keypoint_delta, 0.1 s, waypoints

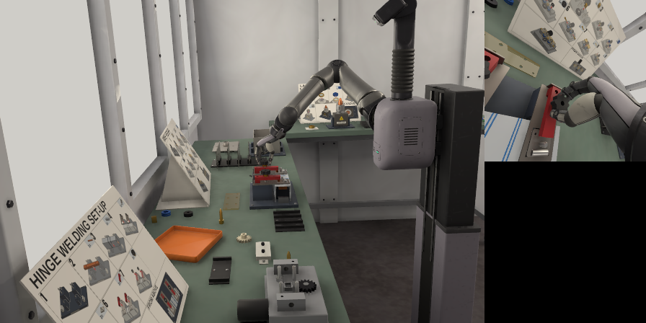R 65 437 1657, 1 100 -1, -90 1 43, 24, tips 14 20 104, 21 58 106, 5 56 105, -8 36 47. Base. Camera 1403, -1 25 97, 100 5 0

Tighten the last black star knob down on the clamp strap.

R501499498472501494522500507t505536484i496478492m500483492r500500500 B500500500
